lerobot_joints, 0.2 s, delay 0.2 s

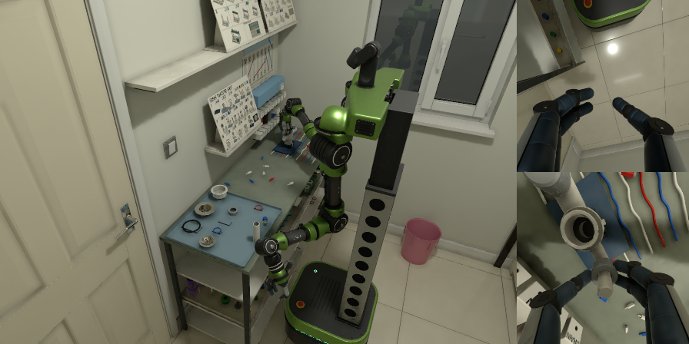R joints 38 32 82 9 -75 167, 589 -591 929, 0 0 -100, -91 41 0, 27, tips 0 -22 144, 12 23 146, -12 22 146. L joints 58 -17 114 -40 -103 -86, 160 477 765, 0 0 -100, -94 35 0, 26, tips 0 22 146, 12 -21 146, -12 -21 146. Torso joints 607. Base. Camera -169 1314 1980, 37 -74 -56, -89 -45 0
{"right_j1.pos": 37.6, "right_j2.pos": 31.8, "right_j3.pos": 82.0, "right_j4.pos": 8.9, "right_j5.pos": -74.7, "right_j6.pos": 167.3, "right_grip.pos": 21, "right_thumb_x.pos": 0.0, "right_thumb_y.pos": -21.8, "right_thumb_z.pos": 144.2, "right_index_x.pos": 11.5, "right_index_y.pos": 22.5, "right_index_z.pos": 146.2, "right_middle_x.pos": -11.5, "right_middle_y.pos": 21.7, "right_middle_z.pos": 145.9, "left_j1.pos": 57.9, "left_j2.pos": -16.5, "left_j3.pos": 114.3, "left_j4.pos": -40.5, "left_j5.pos": -103.4, "left_j6.pos": -86.0, "left_grip.pos": 21, "left_thumb_x.pos": 0.0, "left_thumb_y.pos": 22.4, "left_thumb_z.pos": 145.7, "left_index_x.pos": 11.5, "left_index_y.pos": -21.0, "left_index_z.pos": 146.3, "left_middle_x.pos": -11.5, "left_middle_y.pos": -21.0, "left_middle_z.pos": 146.3, "t1.pos": 606.8, "forward.pos": 0.0, "left.pos": 0.0, "turn_left.pos": 0.0}

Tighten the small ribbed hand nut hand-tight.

{"right_j1.pos": 40.4, "right_j2.pos": 34.2, "right_j3.pos": 77.9, "right_j4.pos": 26.0, "right_j5.pos": -81.4, "right_j6.pos": 140.9, "right_grip.pos": 26, "right_thumb_x.pos": 0.0, "right_thumb_y.pos": -23.8, "right_thumb_z.pos": 144.2, "right_index_x.pos": 11.5, "right_index_y.pos": 25.9, "right_index_z.pos": 146.4, "right_middle_x.pos": -11.5, "right_middle_y.pos": 25.1, "right_middle_z.pos": 146.0, "left_j1.pos": 57.9, "left_j2.pos": -16.6, "left_j3.pos": 114.4, "left_j4.pos": -40.5, "left_j5.pos": -103.4, "left_j6.pos": -86.0, "left_grip.pos": 21, "left_thumb_x.pos": 0.0, "left_thumb_y.pos": 22.4, "left_thumb_z.pos": 145.8, "left_index_x.pos": 11.5, "left_index_y.pos": -20.9, "left_index_z.pos": 146.3, "left_middle_x.pos": -11.5, "left_middle_y.pos": -20.9, "left_middle_z.pos": 146.3, "t1.pos": 606.9, "forward.pos": 0.0, "left.pos": 0.0, "turn_left.pos": 0.0}
